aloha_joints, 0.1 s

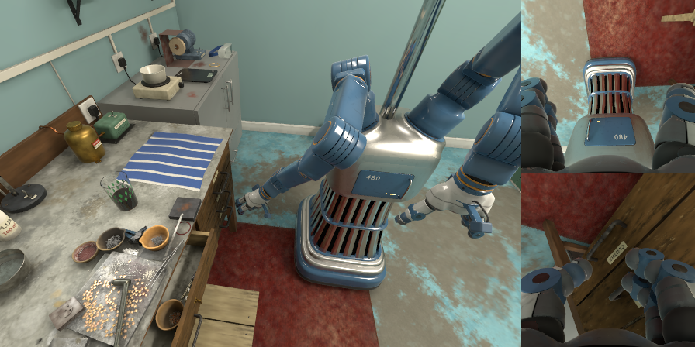R joints 8 87 -47 116 18 -33 33, 238 -483 580, 1 -61 -79, 57 -64 51, 32, tips 0 -28 116, 15 26 117, -15 26 117. L joints -36 44 -16 94 -10 51 120, 473 -3 910, 0 0 -100, 0 -100 0, 115, tips 0 72 116, 15 -71 117, -15 -71 117. Torso joints 105. Camera 831 -347 1342, -72 -10 -69, -14 99 1
[-0.632, 0.771, -0.281, 1.644, -0.169, 0.898, 2.099, 1.00, 0.000, 0.072, 0.116, 0.015, -0.071, 0.117, -0.015, -0.071, 0.117, 0.135, 1.520, -0.823, 2.027, 0.306, -0.576, 0.569, 0.28, 0.000, -0.028, 0.116, 0.015, 0.026, 0.117, -0.015, 0.026, 0.117, 0.105]

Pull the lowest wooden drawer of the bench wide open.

[-0.632, 0.772, -0.281, 1.643, -0.169, 0.899, 2.100, 1.00, 0.000, 0.072, 0.116, 0.015, -0.071, 0.117, -0.015, -0.071, 0.117, 0.164, 1.610, -0.808, 1.960, 0.455, -0.630, 0.635, 0.28, 0.000, -0.028, 0.116, 0.015, 0.027, 0.117, -0.015, 0.027, 0.117, 0.105]
